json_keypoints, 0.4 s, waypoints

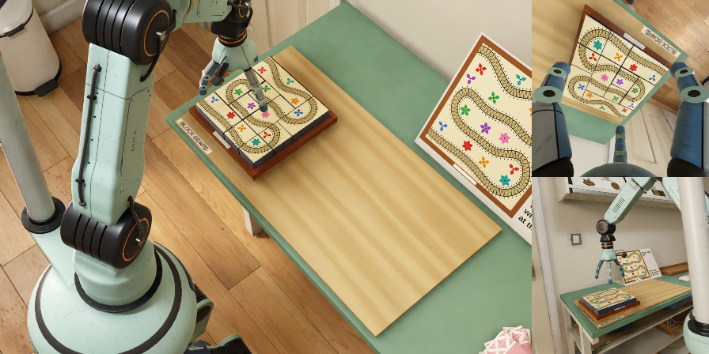R 394 192 179, 0 1 -100, 0 100 1, 142, tips 0 -83 147, 71 41 146, -71 41 147. Base. Camera -105 -651 1345, 28 45 -85, 78 -62 -7
{"arm": {"points": [393.4, 191.2, 298.8, 393.8, 111.0, 178.2, 394.1, 273.1, 179.3], "thumb": [0.0, -82.5, 146.5], "index": [71.0, 41.2, 146.2], "middle": [-70.7, 40.8, 146.8]}, "base": [0.0, 0.0, 0.000]}

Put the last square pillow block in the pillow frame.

{"arm": {"points": [363.8, 147.4, 342.7, 363.7, 66.9, 222.4, 364.1, 229.0, 223.1], "thumb": [0.0, -82.5, 146.6], "index": [70.9, 41.2, 146.2], "middle": [-70.7, 40.6, 146.8]}, "base": [-0.2, 0.2, 0.000]}
